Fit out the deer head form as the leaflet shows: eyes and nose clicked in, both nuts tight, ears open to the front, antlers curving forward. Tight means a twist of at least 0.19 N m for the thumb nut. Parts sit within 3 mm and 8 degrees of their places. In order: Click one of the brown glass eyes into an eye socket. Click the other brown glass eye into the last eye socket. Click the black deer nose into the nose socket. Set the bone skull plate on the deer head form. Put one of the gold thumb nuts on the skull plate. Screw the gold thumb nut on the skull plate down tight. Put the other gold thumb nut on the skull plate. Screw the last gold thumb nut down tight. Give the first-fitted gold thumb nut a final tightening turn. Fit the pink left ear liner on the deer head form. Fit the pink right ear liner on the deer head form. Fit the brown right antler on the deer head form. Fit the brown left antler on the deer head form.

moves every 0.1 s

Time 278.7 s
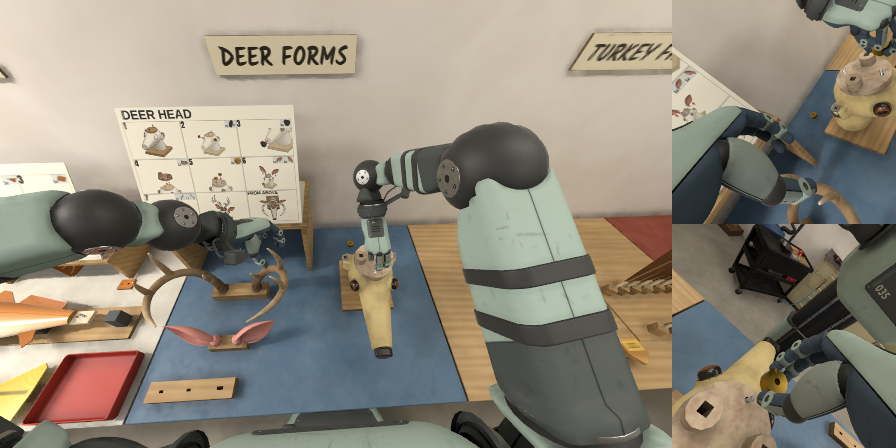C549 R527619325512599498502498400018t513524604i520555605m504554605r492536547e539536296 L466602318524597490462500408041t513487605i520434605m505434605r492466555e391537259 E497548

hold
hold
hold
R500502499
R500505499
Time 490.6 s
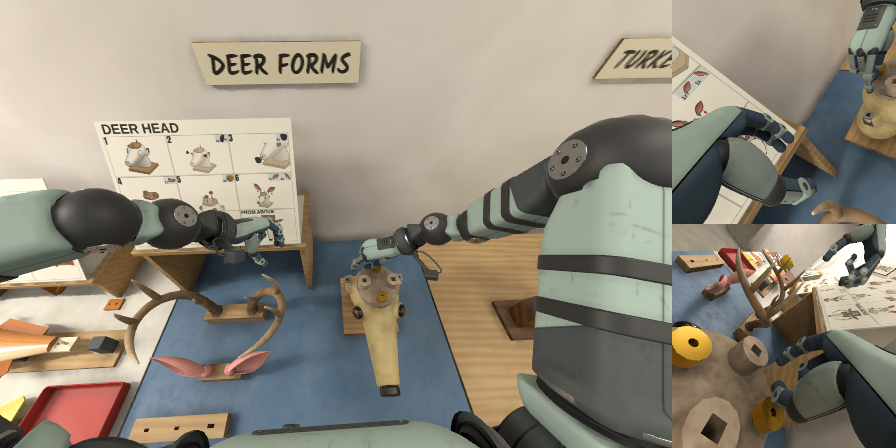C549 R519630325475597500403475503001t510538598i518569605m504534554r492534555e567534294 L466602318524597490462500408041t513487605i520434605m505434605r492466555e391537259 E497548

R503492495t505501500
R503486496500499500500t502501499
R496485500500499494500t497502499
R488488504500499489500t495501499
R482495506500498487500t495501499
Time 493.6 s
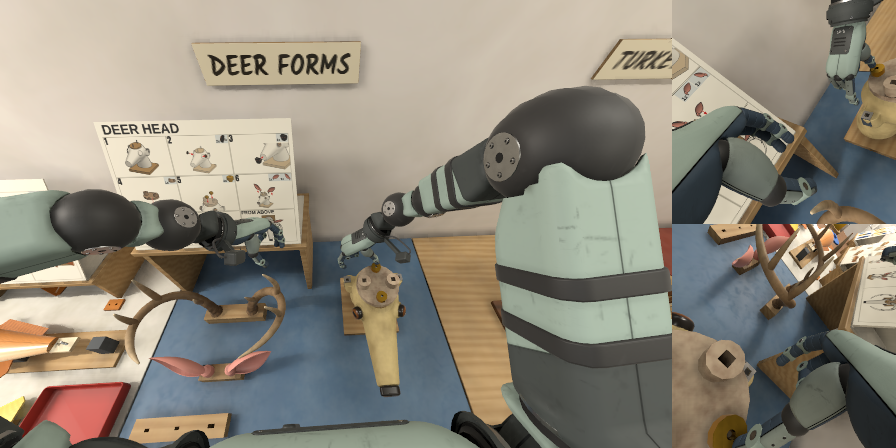C548 R513630329511599500401511499055t513484601i518569605m504534554r492534555e544526290 L466601318524597490462500408041t513487605i520434605m505434605r492466555e391537260 E497548

R507511499
R508512500t500505502
R508512500t501510504
Rt505510504
Rt506509503
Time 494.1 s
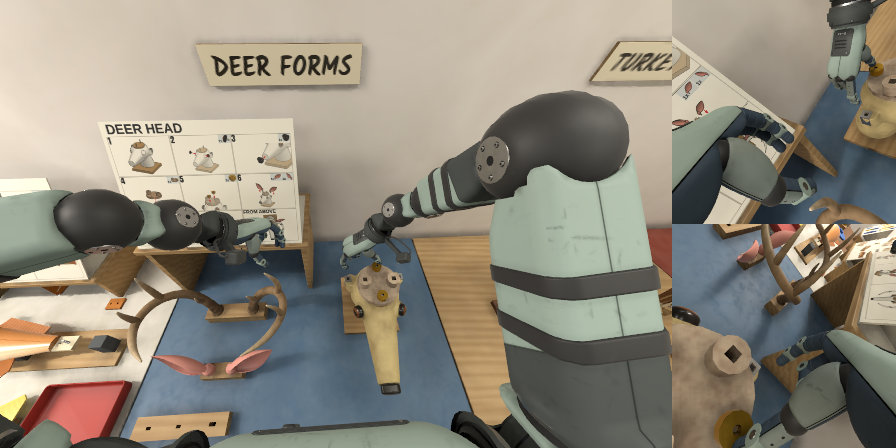C548 R515631330513599501401513499056t513483600i518569605m504534554r492534555e544528292 L466602319524597491462501408041t513487605i520434605m505434605r492466555e392537262 E497548

Rt507509503
R505509499t507508503
R503501497499500507500
R500492496499500510500
R497490497499500514500t504507502
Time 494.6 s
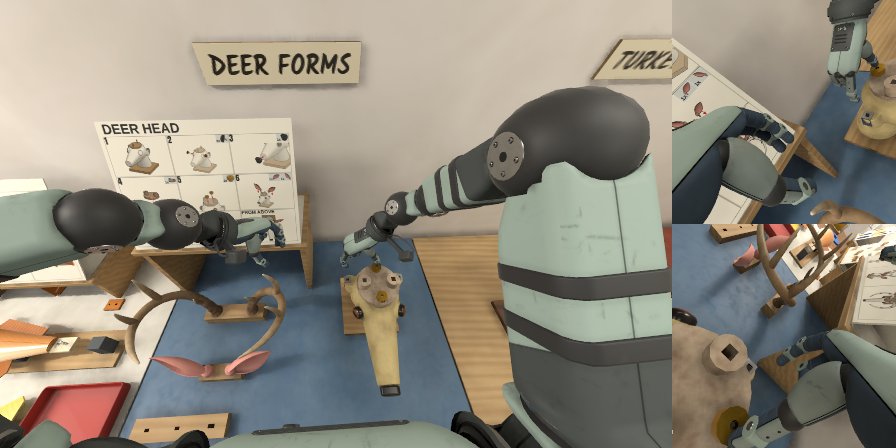C548 R514629329508600500400508499051t519488603i518569605m504534554r492534555e545527290 L466602318524597490462500408041t513487605i520434605m505434605r492466555e391537260 E497548

R493491497500500514500
R494496498500500509500t501503501
R497501499500500504500
R500506500500500503500t501501500
R502509500
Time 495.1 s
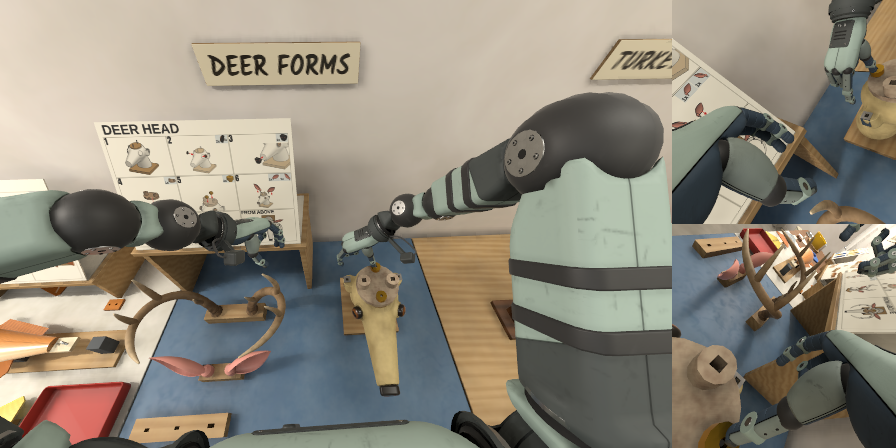C548 R511628329496600500400496498052t521487602i518569605m504534554r492534555e551528293 L466601318524597491462500408041t513487605i520434605m505434605r492466555e391537260 E497548

R504512500500500502500t501504501
R506515500
R508518500499501503500
R510520501499501504500
R511520501
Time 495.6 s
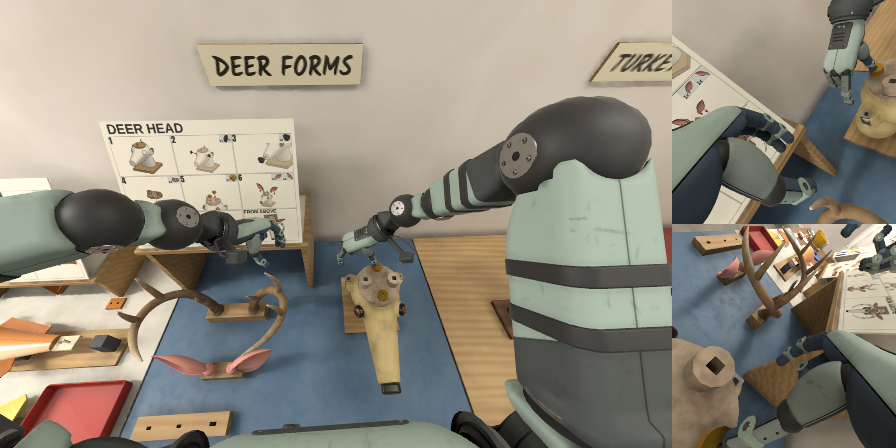C548 R512629331498600501400498499055t522484601i518569605m504534554r492534555e552529295 L466602319524597491462501408041t513487605i520434605m505434605r492466555e392537262 E497548

hold
R511520500
hold
hold
R509516499
R508513499499500506500
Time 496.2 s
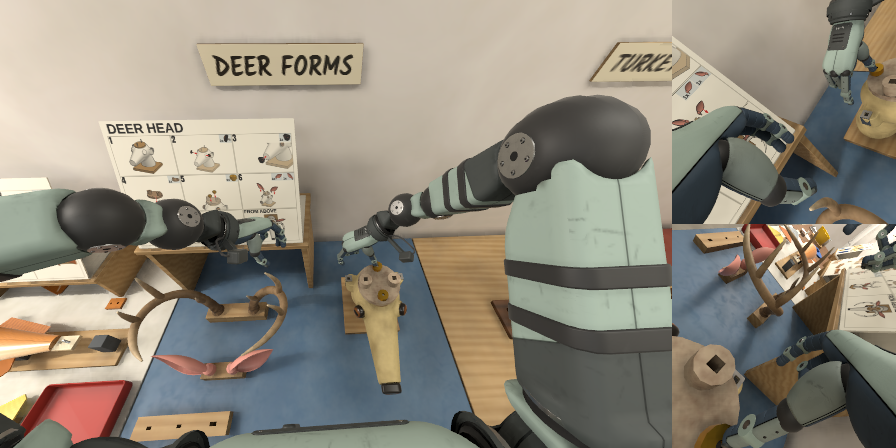C548 R513629331499600501400499499054t522485602i518569605m504534554r492534555e551529295 L467602319524597491462501408041t513487605i520434605m505434605r492466555e393537262 E497548

R507510499499500506500
R505507499499500505500
R503504498499500504500
R501501498500500503500
R500498498
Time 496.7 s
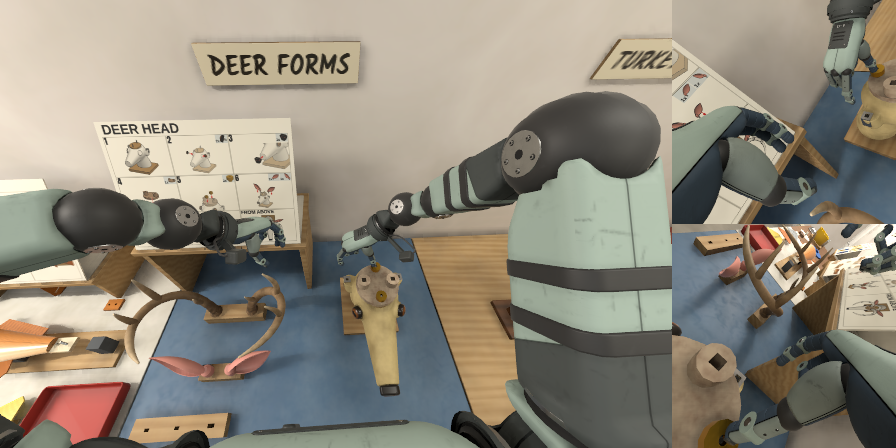C548 R511628330499600500400499499050t522489603i518569605m504534554r492534555e550528292 L466601318524597490462500408041t513487605i520434605m505434605r492466555e391537260 E497548

R500495498t501503501
R500495498500500502500
hold
hold
hold
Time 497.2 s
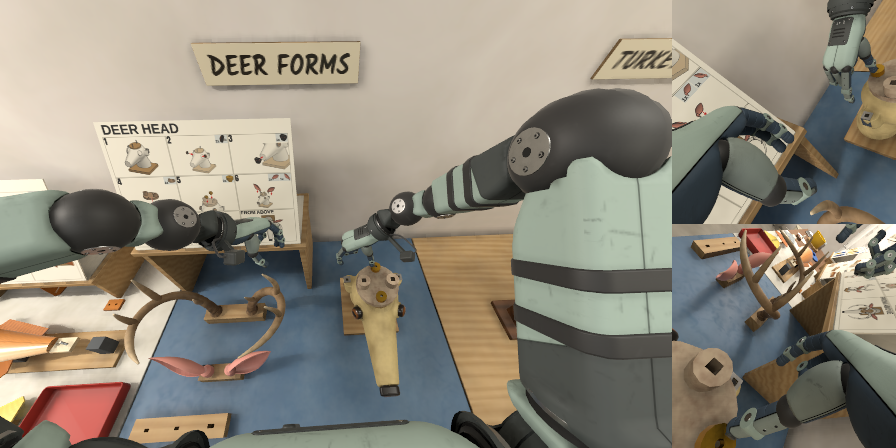C548 R511627329497600500400497499048t523491604i518569605m504534554r492534555e551527292 L466601318524597491462500408041t513487605i520434605m505434605r492466555e390537260 E497548

R504500502500500497500
R507501504500500493500
R508502505501500491500
R507503505501500491500
R504504502
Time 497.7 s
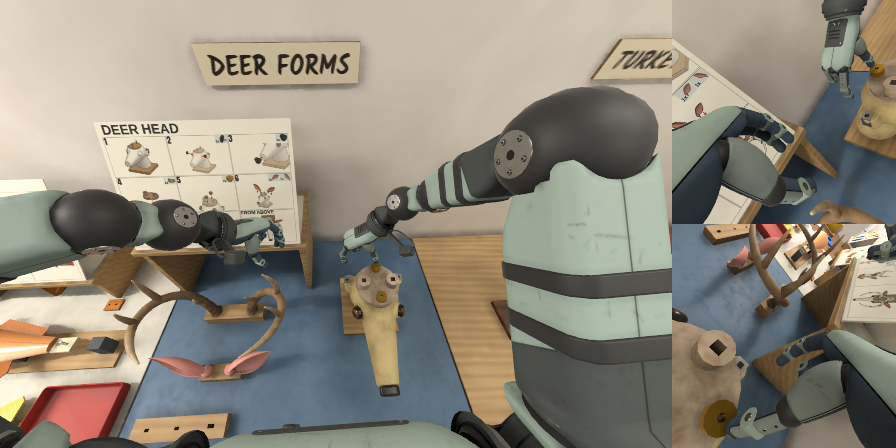C548 R514628332509600500400509499047t523491604i518569605m504534554r492534555e547527291 L466601318524597490462500408041t513487605i520434605m505434605r492466555e390537260 E497548

R502504500
R502505498
R503506499500500501500
R503506498
R504507499500500502500t501501500
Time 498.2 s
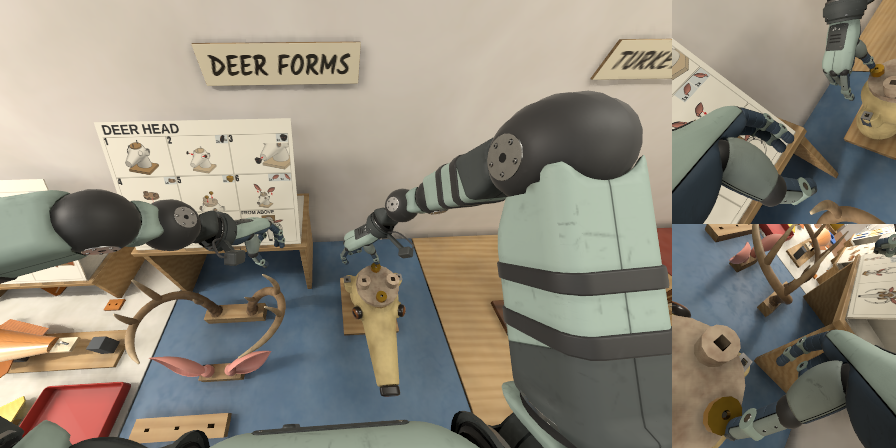C548 R515629332509600500400509499049t523490603i518569605m504534554r492534555e546528292 L466601318524597491462500408041t513487605i520434605m505434605r492466555e390537260 E497548

R505509499t501501500
R507511499500500502500
R508513499500500503500
R509514499
hold
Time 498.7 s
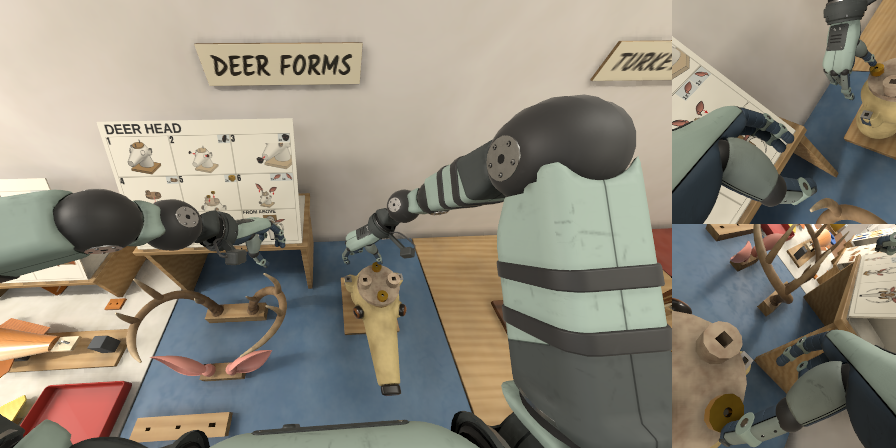C548 R517631333510600501400510499054t524485601i518569605m504534554r492534555e548529294 L466602319524597491462500408041t513487605i520434605m505434605r492466555e392537261 E497548

hold
R501504499500500504500
R499500497
R499499497
R501498500500500502500
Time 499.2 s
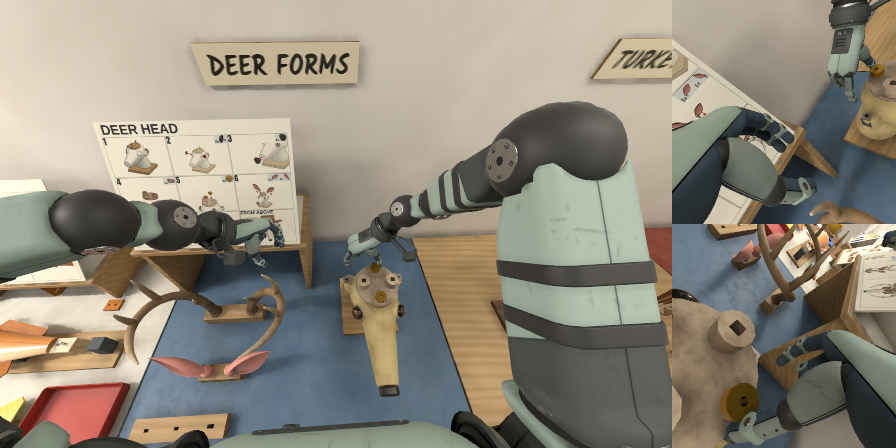C548 R517633332506600500400506499051t523488603i518569605m504534554r492534555e548530294 L466601318524597491462500408041t513487605i520434605m505434605r492466555e390537260 E497548

R503497505500499503500
R507497507500498503500
R511498508500498503500
R513500505500499503500
R512500503500499503500
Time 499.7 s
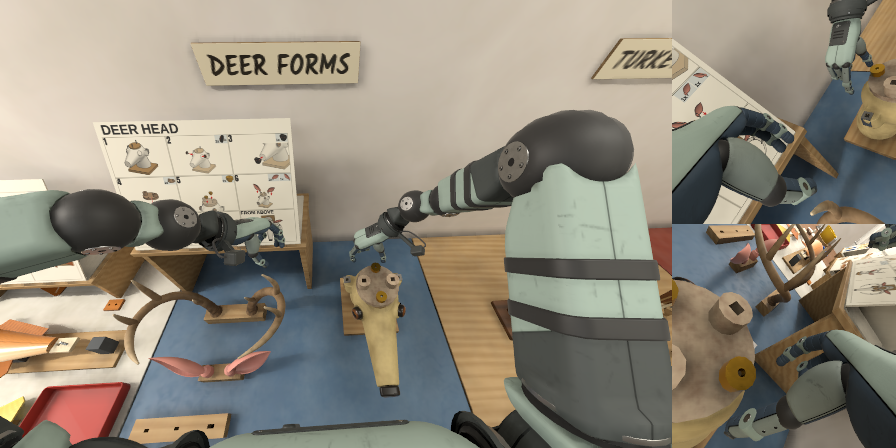C548 R520633335501600500400501496048t524491603i518569605m504534554r492534555e554533296 L466601318524597490462500408041t513487605i520434605m505434605r492466555e390537259 E497548

R508500500
hold
hold
hold
hold
Rt496503501i500494500
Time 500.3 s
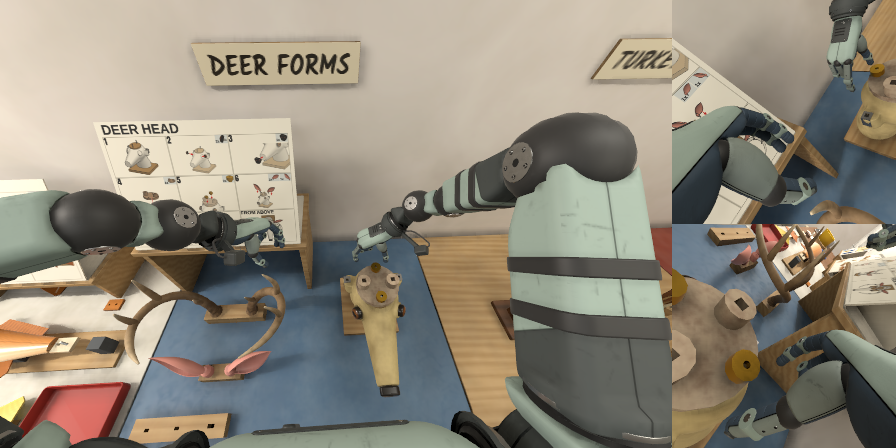C548 R522633336500600500400500495048t524491603i518569605m504534554r492534555e556534297 L466601318524597490462500408041t513487605i520434605m505434605r492466555e390537259 E497548

Rt490501501i501494502
Rt489500500i501486498
Rt492499500i501486497
Ri500486497
Ri499487495
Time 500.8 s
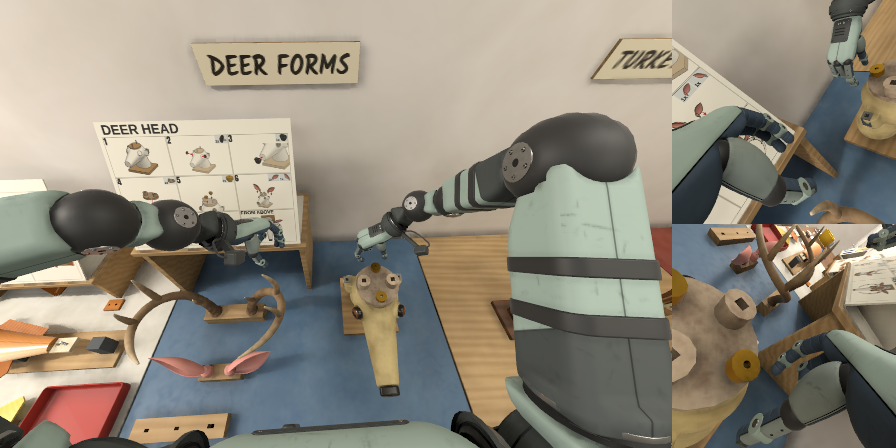C548 R522633336500600500400500495040t513492604i519554603m504534554r492534555e555534297 L466601318524597490462500408041t513487605i520434605m505434605r492466555e390537260 E497548

Ri499487494
Ri499488494
Ri499489493
Ri498489492
Ri499490492
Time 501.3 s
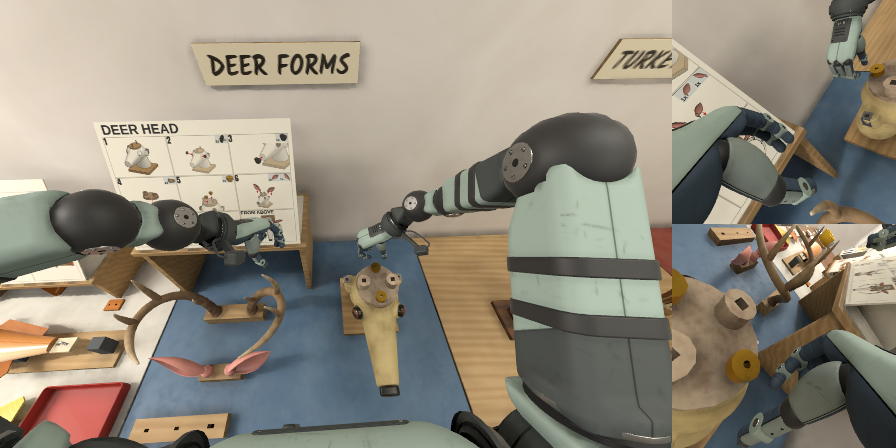C548 R522633336500600500400500495029t513492604i517534593m504534554r492534555e555534297 L466601318524597490462500408041t513487605i520434605m505434605r492466555e390537260 E497548

Ri499493492
R501499499500499500500i499495494
R501499500500496500500i500497495
R501499500500492500500i500498495
R500500499500490500500
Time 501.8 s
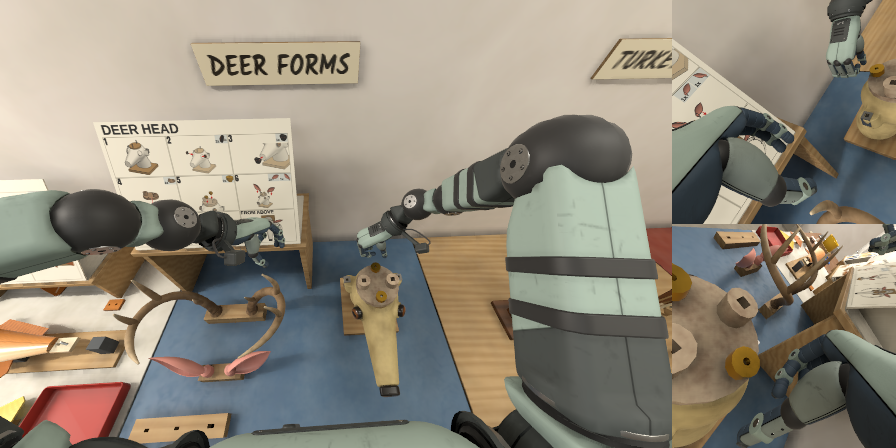C548 R522633336500600500401500490025t513492604i516525583m504534554r492534555e555535297 L466601318524597490462500408041t513487605i520434605m505434605r492466555e390537260 E497548

R500500499501489500500i500500496
R501502498500488500500i500500496
R502505498500488500500i500500496
R504510498500489500500i500500496
R505513497500490500500i500500496
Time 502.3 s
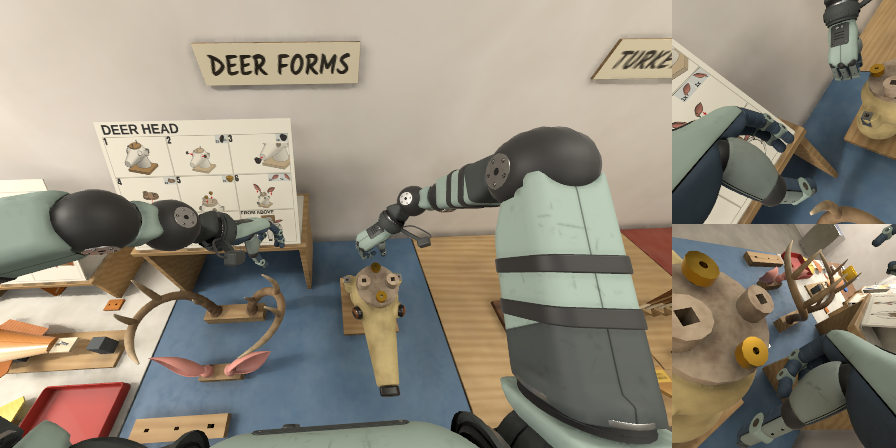C548 R522635336500600500405500470025t513492604i516525577m504534554r492534555e555539300 L466601318524597490462500408041t513487605i520434605m505434605r492466555e390537260 E497548

R504512495500492500500i500500496
R503510493500494500500i500500496
R502506494i500500496
Ri500501496
Ri500501496
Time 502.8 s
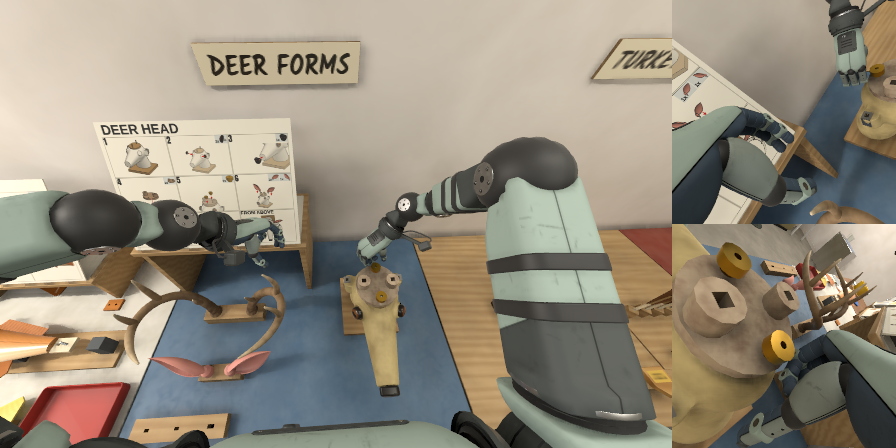C548 R524639334500600500408500461025t513492604i516525569m504534554r492534555e554542302 L466601318524597490462500408041t513487605i520434605m505434605r492466555e390537259 E497548

Ri500501496
R501499499500499500500i500501496
R500497498500494500500i500501496
R499496496500489500500i500502497
R499496495500487500500i500502497
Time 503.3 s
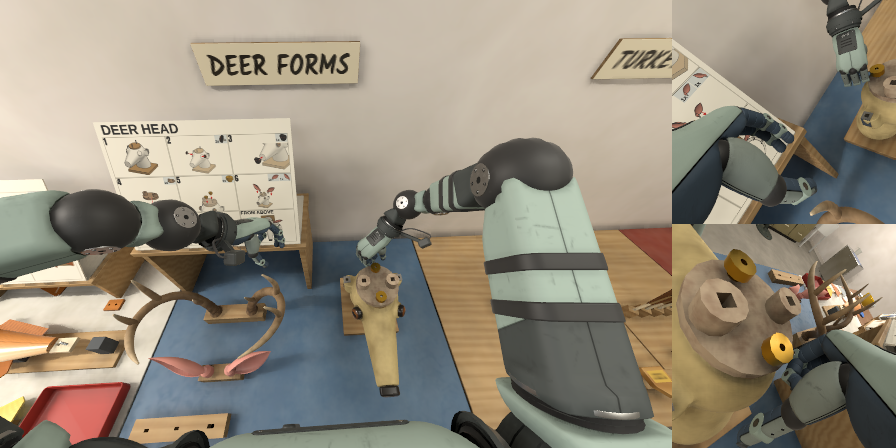C548 R523638333500600500412500452026t513492604i516527563m504534554r492534555e553542302 L466601318524597490462500408041t513487605i520434605m505434605r492466555e390537259 E497548

R500497494500488500500i500502497
R502498494i500502497
R504499494500497500500i500502497
R506499494i501502497
R506500493500500500500i501502497
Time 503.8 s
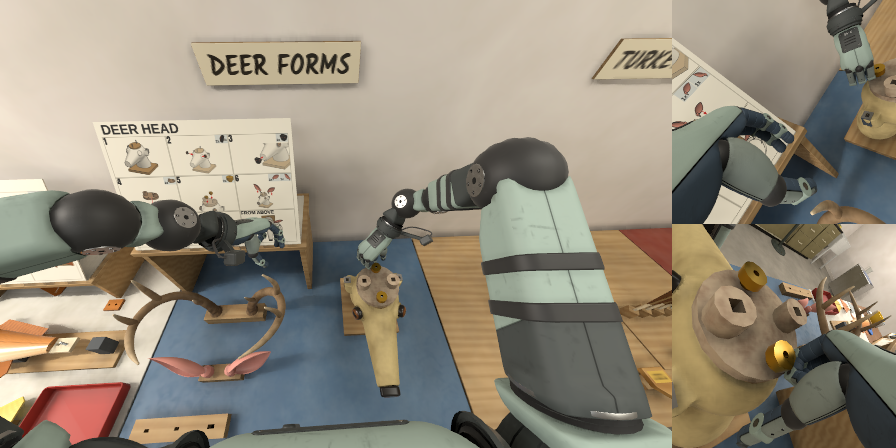C549 R524638331500600500417500444028t513492604i517531559m504534554r492534555e552542302 L466602318524597490462500408041t513487605i520434605m505434605r492466555e391537259 E497548

R508500492i501502496
R509499491i500502496
R509499491i500502496
Ri500502496
Ri500502496
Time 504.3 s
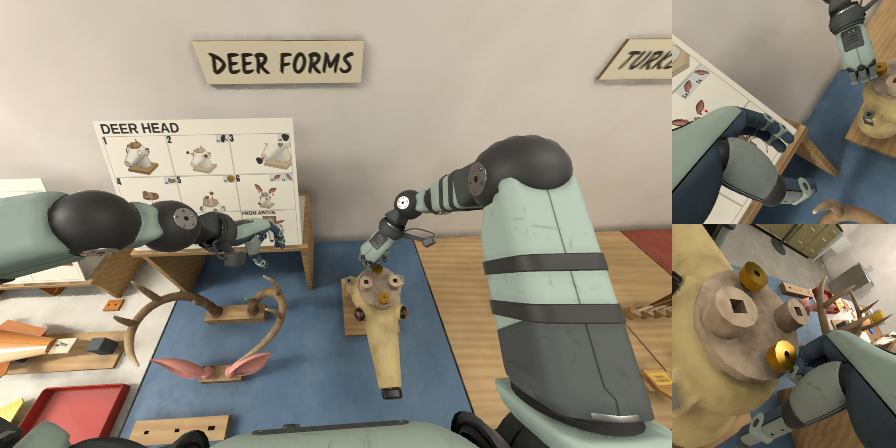C549 R526638330501600499417500445030t513492604i517534554m504534554r492534555e553541300 L466602317524597490462500408041t513487605i520434605m505434605r492466555e392537258 E497548

Ri500502496
Ri500502497
R510498490i500502497
R512498488i500501498
R513498487i500499499
R515498487i500498500
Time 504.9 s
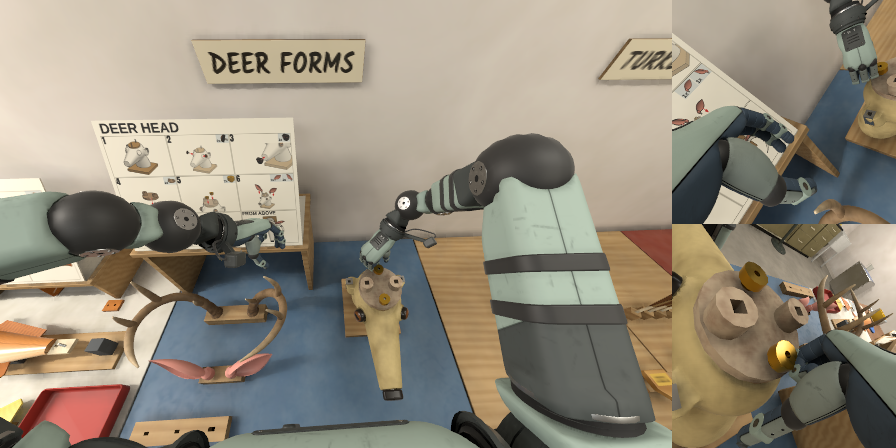C549 R527638329501600499416501445031t513492604i517536553m504534554r492534555e554541299 L467602316524597490462500408041t513487605i520434605m505434605r492466555e393536256 E497548

R516498486i500497501
R517498486i500497501
Ri500497500
R517499485i500498498
Ri499500496
Ri499501494
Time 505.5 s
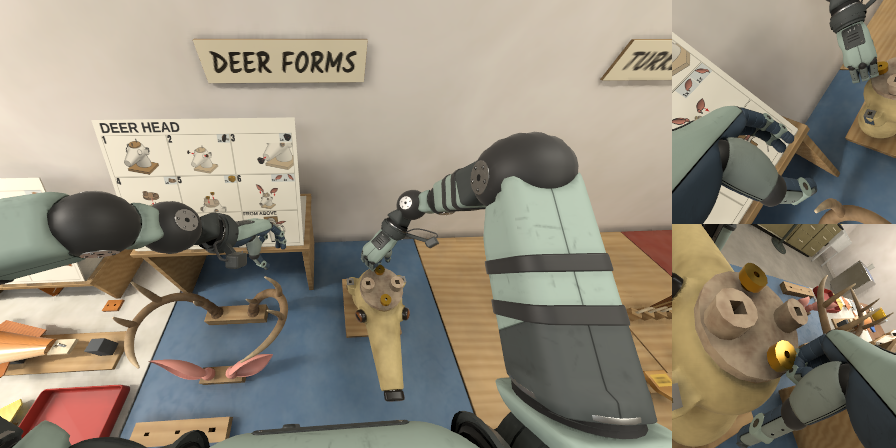C549 R528638328502600499416501445030t513492604i517535554m504534554r492534555e555540298 L468602316524597490462500408041t513487605i520434605m505434605r492466555e394536256 E497548

hold
R518499485i499501494
R519499485i499501495
R505498494501500501500 L506497494
hold
hold
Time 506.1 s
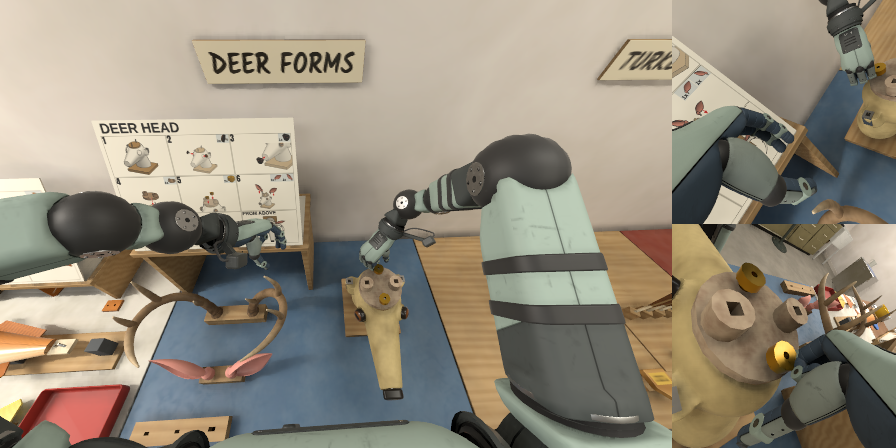C549 R526637330503600499416502446031t513492604i516537549m504534554r492534555e553541300 L467601316524597490462500408041t513487605i520434605m505434605r492466555e393536258 E497548

hold
hold
R497509509499502504500
R493510515497504507500
R493513515496504510500
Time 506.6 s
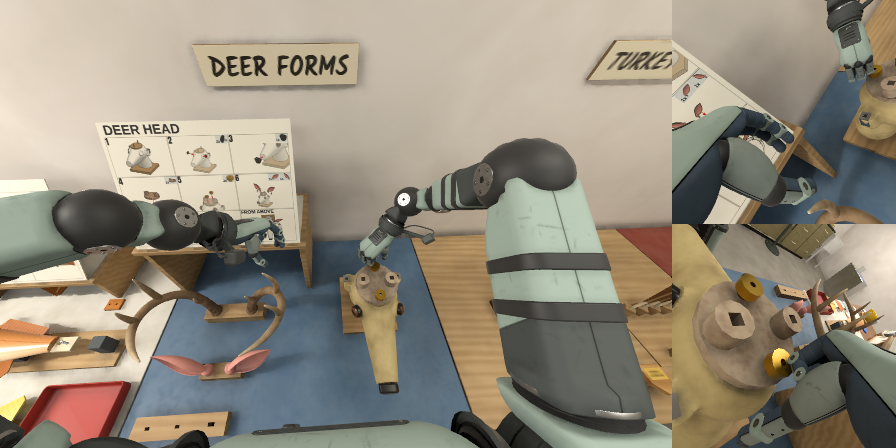C548 R524636333497600498415496447031t513492604i516536548m504534553r492534555e555544305 L466602319524597491462501408041t513487605i520434605m505434605r492466555e390538262 E497548

R496516508495502510500
R498508501496501508500
R500502494497500505500
R502500492499500503500
R503499493
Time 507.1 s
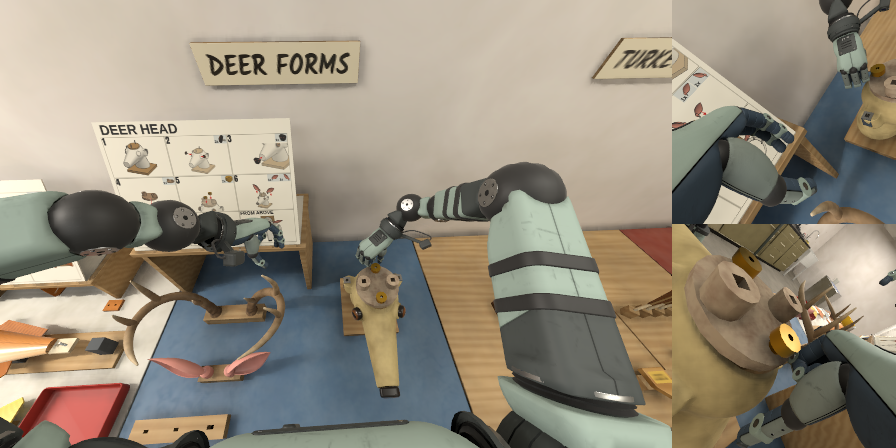C549 R522641333485598491416482450031t513492604i516536548m504534554r492534555e562553306 L466601318524597490462500408041t513487605i520434605m505434605r492466555e390537259 E497548

R504500494
R505501495
R507501495
R509501494
R510501493
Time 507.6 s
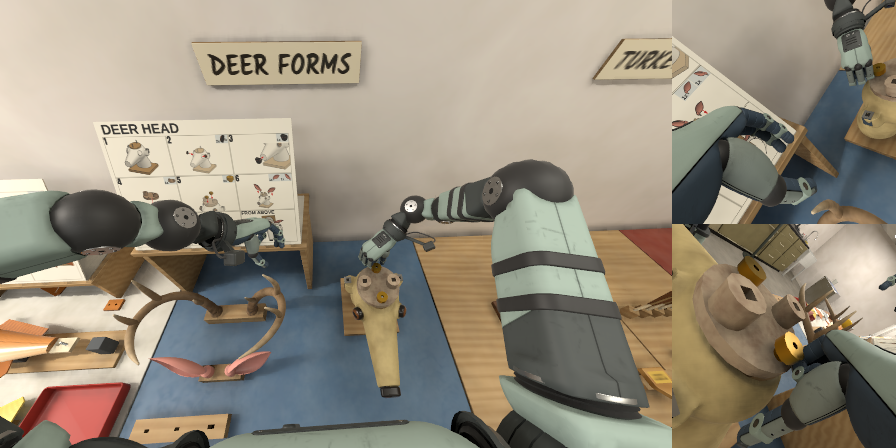C549 R524640331485598491415482450031t513492604i516536549m504534554r492534555e564551305 L466602318524597490462500408041t513487605i520434605m505434605r492466555e391537259 E497548

R511501491
R511501491
hold
hold
hold
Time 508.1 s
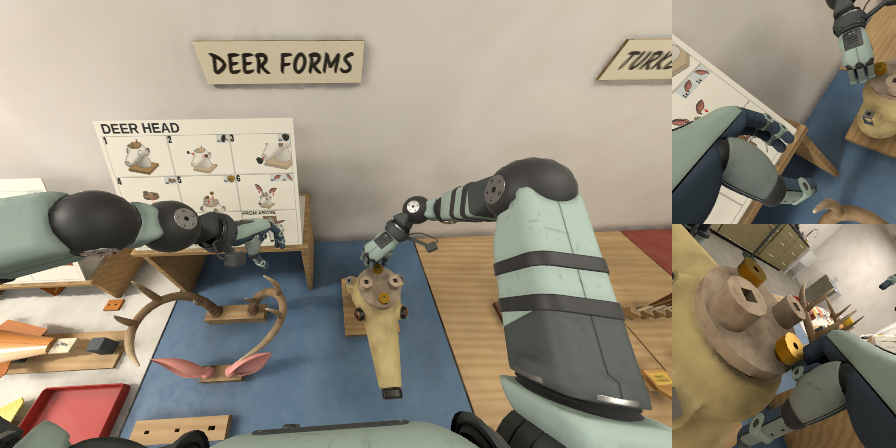C549 R526640330486598490415483451031t513492604i517536549m504534554r492534555e565550303 L467602317524597490462500408041t513487605i520434605m505434605r492466555e392537258 E497548

R512501491
R514501490
R515501489
R517501489
R518500489
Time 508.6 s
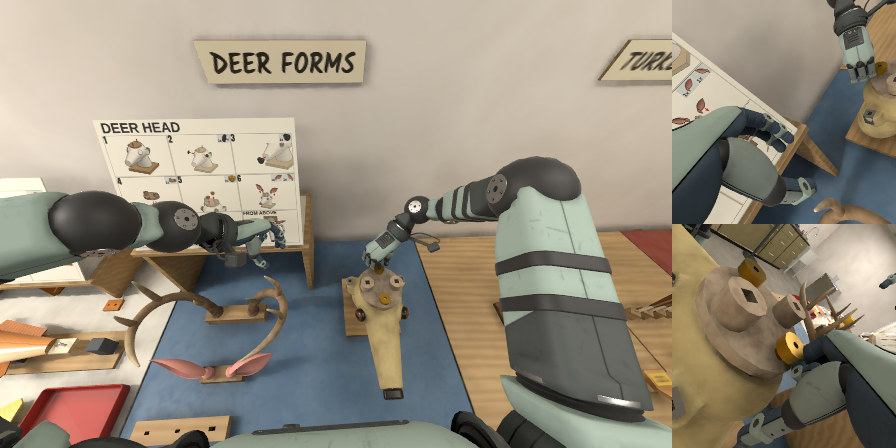C549 R527640329486599490414483451031t513492604i517537550m504534554r492534555e566550303 L467602317524597490462500408041t513487605i520434605m505434605r492466555e393536257 E497548

R519500489
hold
hold
R517501488
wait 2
R518501489
R519500489
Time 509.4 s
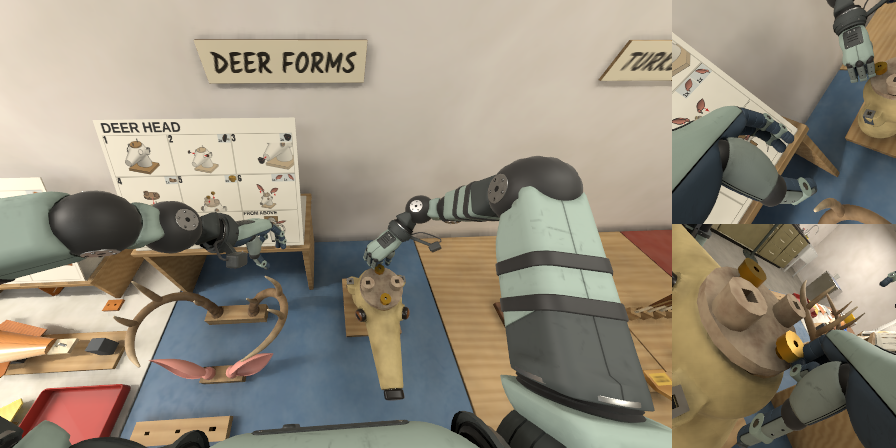C549 R528640330487599490414484452031t513492604i518537551m504534554r492534555e567549302 L468602316524597490462500408041t513487605i520434605m505434605r492466555e394536257 E497548

R520500490
R520500491
R520500490
hold
hold
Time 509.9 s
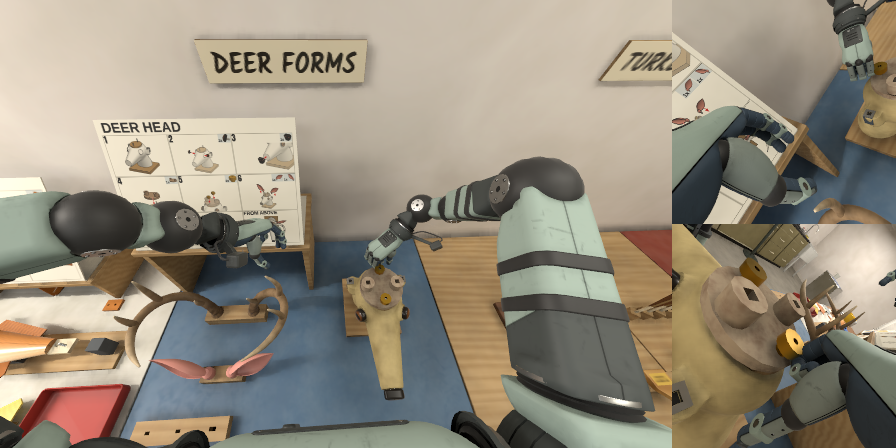C549 R529640330487599490414484452031t513492604i518538552m504534554r492534555e567550302 L468602316524597490462500408041t513487605i520434605m505434605r492466555e394536257 E497548

hold
R519501488
R519501488
R520501488
hold
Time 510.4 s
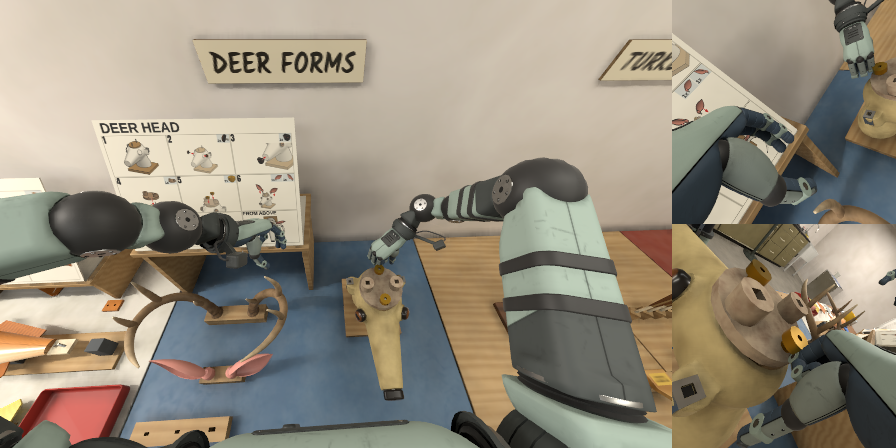C549 R532640330488599489414484452030t513492604i517536548m504534554r492534555e567550302 L467602316524597490462500408041t513487605i520434605m505434605r492466555e393536257 E497548

R513500487
hold
hold
hold
hold
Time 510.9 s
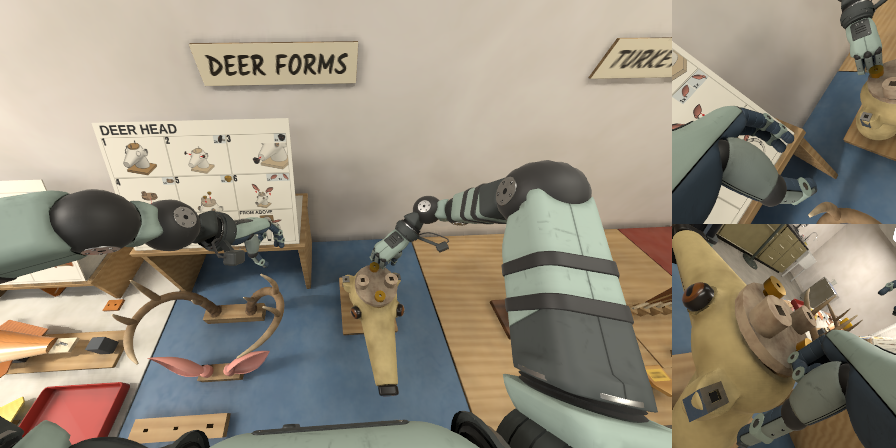C548 R531640330484598490416481450030t513492604i516536548m504533552r492534555e567551304 L465602318524597490462500408041t513487605i520434605m505434605r492466555e390537259 E497548

R499493500500499500500
R503484499500498500500
R506476498500496501500
R508473495499495502500
R509475489498494503500
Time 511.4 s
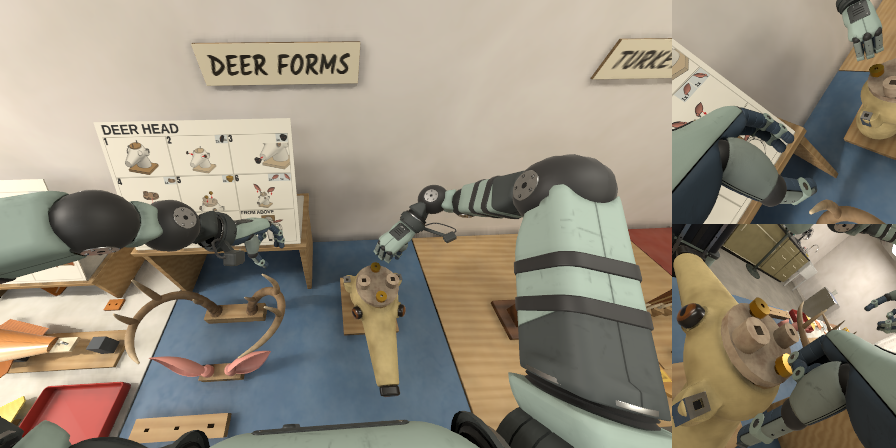C548 R534630330482598488419479445031t513492604i516536548m504534553r492534555e570548303 L466601318524597491462500408041t513487605i520434605m505434605r492466555e390537260 E497548

R508480481498494503500
R506486472498494503500
R504492468498495503500
R502496477
hold
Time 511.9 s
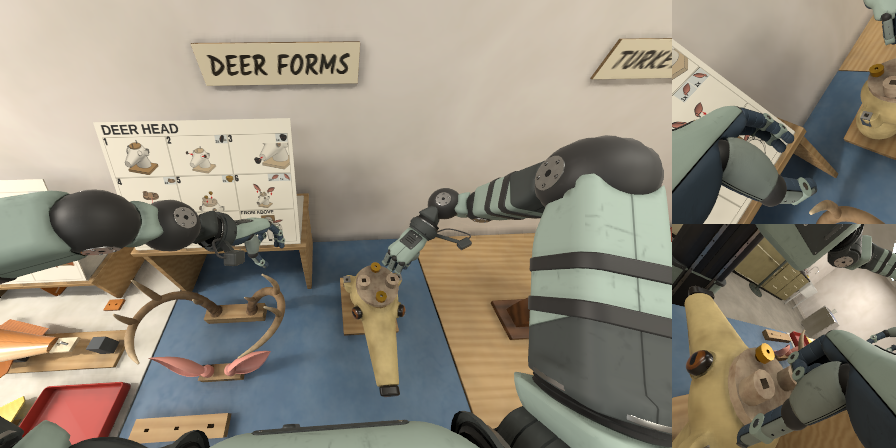C548 R536625318479597484424474440031t513492604i516536548m504534553r492534555e570540299 L466601318524597490462500408041t513487605i520434605m505434605r492466555e390537260 E497548

R500500498
R500500499499499500500
R501500499
R501500499500500500500
Rt509499500
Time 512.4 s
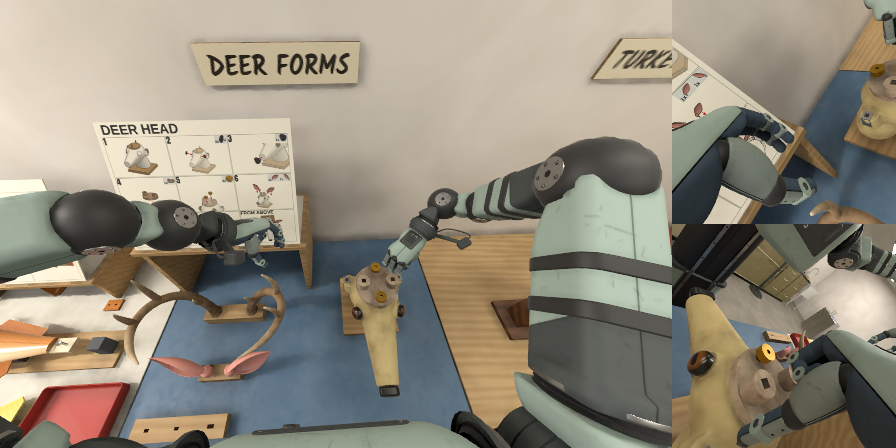C548 R536625318479596483425473440031t513492604i516536548m504534553r492534555e570540299 L466602318524597490462500408041t513487605i520434605m505434605r492466555e390537259 E497548

R500499498t513498499
Rt514499499
Rt514499498
Rt512500498
Rt511500498
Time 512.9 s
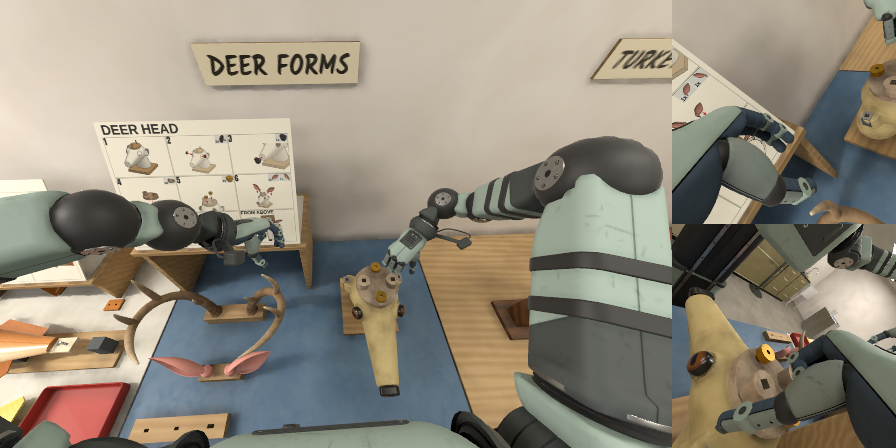C548 R536625318479596483425473440032t534490602i516536548m504534553r492534555e570540299 L466602318524597490462500408041t513487605i520434605m505434605r492466555e390537259 E497548

Rt511500498
Rt510500497
Rt512501496
Rt513501495
Rt513501495
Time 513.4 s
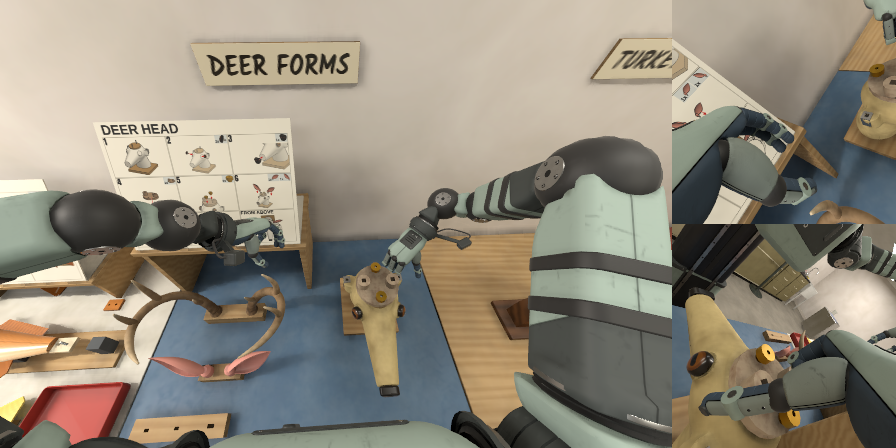C548 R536625318479596483425473440031t552491597i516536548m504534553r492534555e570540299 L466602318524597490462500408041t513487605i520434605m505434605r492466555e390537259 E497548

Rt511501495
Rt511502494
R500500496t512503493
R499500486500499500500t511502493
R499500475t509502494
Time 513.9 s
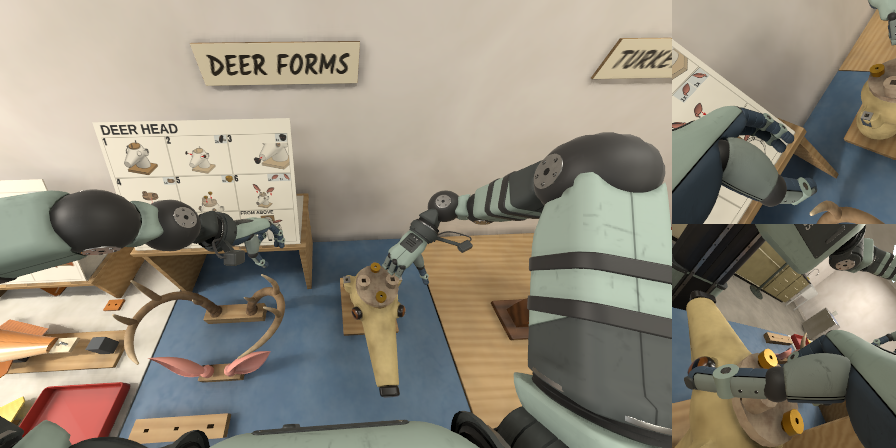C548 R535625315479596483425473439028t570494587i516536548m504534553r492534555e569539298 L466602318524597490462500408041t513487605i520434605m505434605r492466555e390537259 E497548

R499502468501499500500t510503493
R500506465501499500500t510504491
R500513464500498499500t510504491
R500519468500498499500t509504491
R501521478t507503493
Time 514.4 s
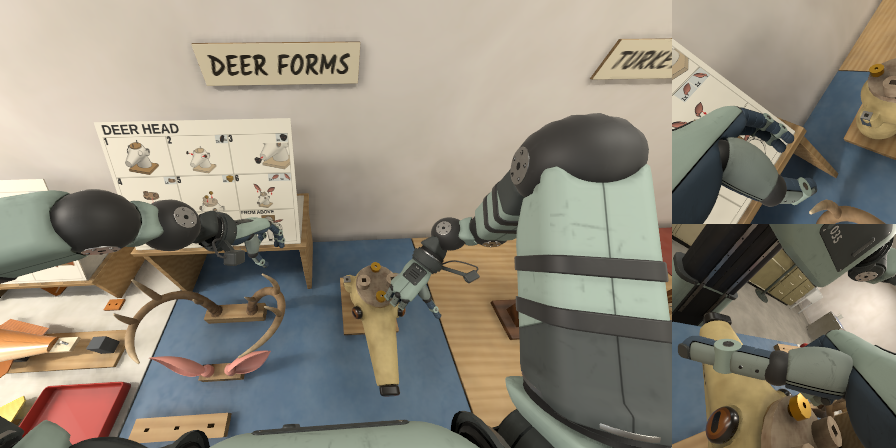C548 R535632299481597483426474437023t584499574i516536548m504534553r492534555e558534297 L466601318524597490462500408041t513487605i520434605m505434605r492466555e390537260 E497548

R502519488t507503492
R502515496
R501511500
R500507501
R500504500
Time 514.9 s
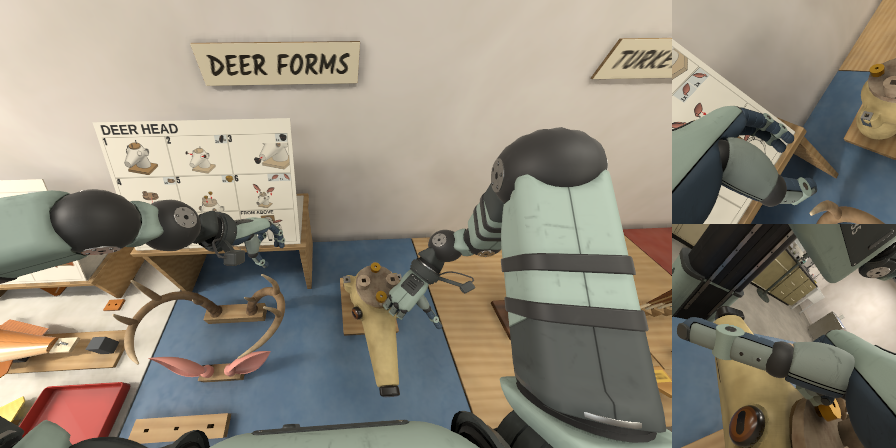C548 R536638297481597483427474437021t590502568i516536548m504534553r492534555e556539300 L466602318524597490462500408041t513487605i520434605m505434605r492466555e390537260 E497548

R500502499
hold
hold
hold
R500501502
R500502505
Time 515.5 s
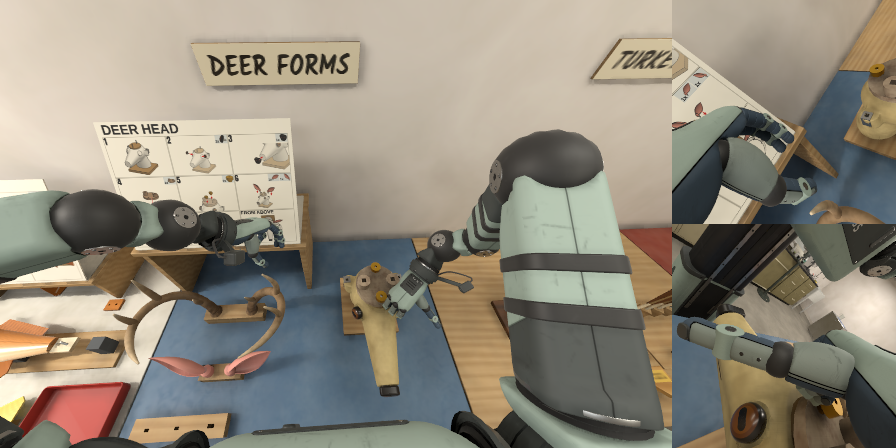C548 R536639298481597483427475437020t590502568i516536548m504534553r492534555e557539301 L466601318524597490462500408041t513487605i520434605m505434605r492466555e390537260 E497548

R499501505
R498500503
R497499503
R496499504
R494499505
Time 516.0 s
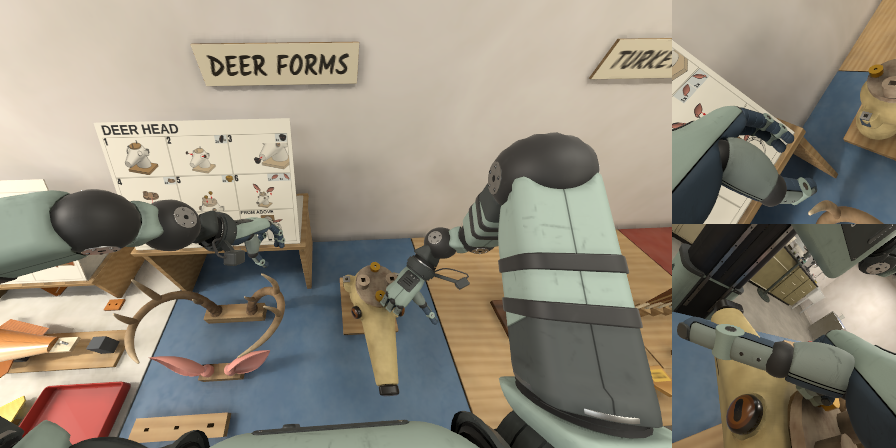C548 R534639300481597483427474437020t590502568i516536548m504534553r492534555e557541302 L465601318524597491462500408041t513487605i520434605m505434605r492466555e390537260 E497548

R492500505
R490500506
R489500507
R488500508
R487500509
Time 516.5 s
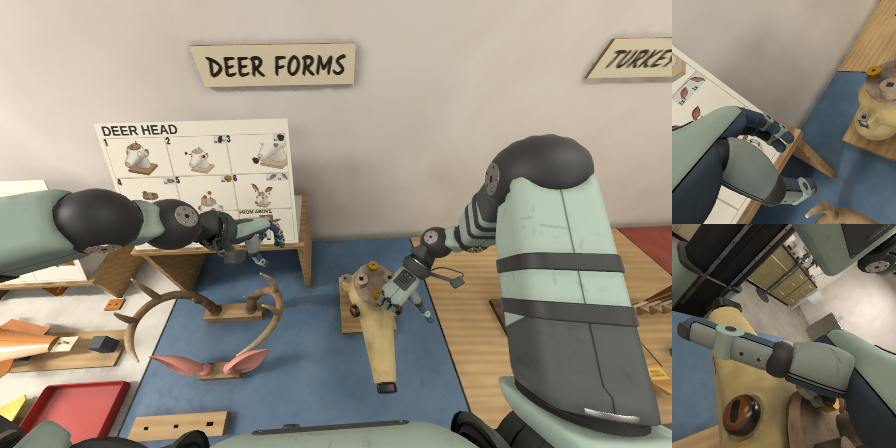C548 R531640302480597484427474436020t590502568i516536548m504534553r491533554e555541303 L465601319523597491462500408041t513487605i520434605m505434605r492466555e388537262 E497548

hold
hold
hold
hold
R487500509499504498500
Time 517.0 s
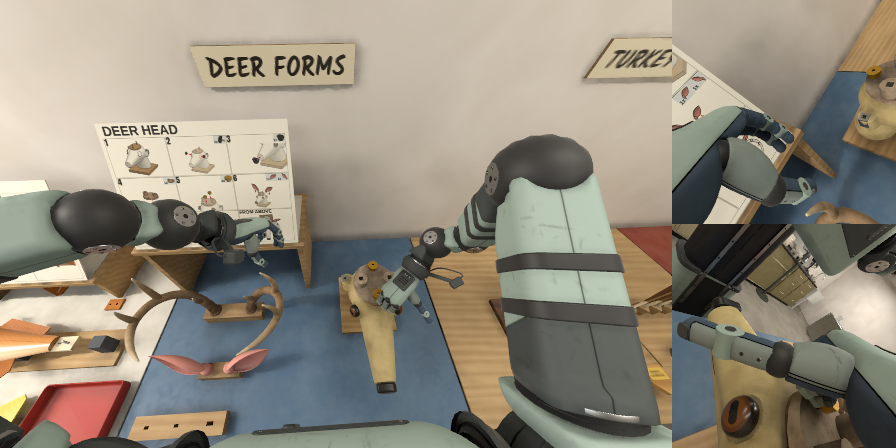C548 R531640302479596484427474437020t590502568i516536548m504534553r491533554e554541304 L465601319523597491462500408041t513487605i520434605m505434605r492466555e388538262 E497548

R485500509499508498500
R485500509499510498500
R484500510499511499500
R484500511499511498500
R485500512499510498500
